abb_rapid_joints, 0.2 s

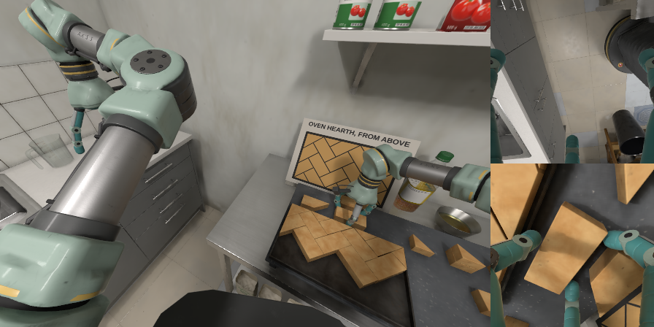R joints 91 43 -108 80 -109 89 -151, 549 -312 80, -7 2 -100, 93 -35 -7, 75, tips 0 -46 147, 39 23 147, -39 23 146. L joints 112 -10 84 80 -64 -129 63, 485 434 379, 0 0 -100, 0 -100 0, 142, tips 0 82 147, 71 -41 147, -71 -41 147. Torso joints 479. Base. Camera 113 11 626, 77 11 -63, 14 -99 0
T_ROB_R: MoveAbsJ [90.8,43.4,-108.2,79.8,-109.5,89.4,-150.9], vmax, fine, tool0;
T_ROB_R: g_MoveTo 74.9;
T_ROB_R: Set_thumb [0.0,-45.6,147.0];
T_ROB_R: Set_index [39.1,23.1,146.7];
T_ROB_R: Set_middle [-39.4,22.5,146.4];
T_ROB_L: MoveAbsJ [112.2,-9.7,83.8,80.1,-63.6,-129.3,62.6], vmax, fine, tool0;
T_ROB_L: g_MoveTo 142.1;
T_ROB_L: Set_thumb [0.0,82.0,146.6];
T_ROB_L: Set_index [71.1,-41.0,146.5];
T_ROB_L: Set_middle [-71.1,-41.1,146.5];
Set_torso [478.9];
Set_base [0.0,0.0,0.0];

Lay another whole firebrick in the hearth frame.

T_ROB_R: MoveAbsJ [90.8,43.3,-108.2,79.7,-109.5,89.4,-150.9], vmax, fine, tool0;
T_ROB_R: g_MoveTo 52.1;
T_ROB_R: Set_thumb [0.0,-32.7,146.5];
T_ROB_R: Set_index [29.0,16.9,146.7];
T_ROB_R: Set_middle [-29.2,16.4,146.4];
Set_base [0.0,0.1,0.0];
